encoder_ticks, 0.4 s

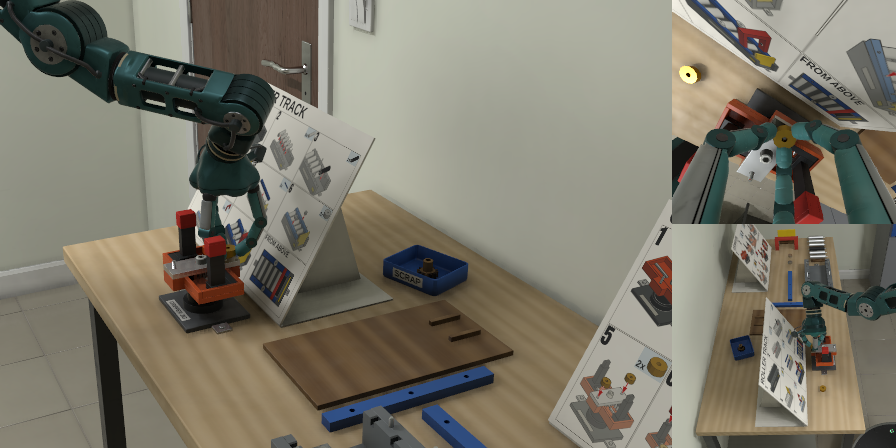R joints 67 41 41 28 -110 47, 299 -398 93, 0 0 -100, -36 -93 0, 19, tips 0 -18 152, 16 9 152, -15 9 152. Torso joints 840. Base. Camera -615 -1254 646, 75 54 -38, 59 -81 1
2813,2512,2510,2367,795,2579,19,0,-18,152,16,9,152,-15,9,152,840,0,0,2048

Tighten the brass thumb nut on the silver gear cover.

2847,2367,2777,2502,977,3051,5,0,-6,146,0,1,143,-1,0,144,840,0,0,2048
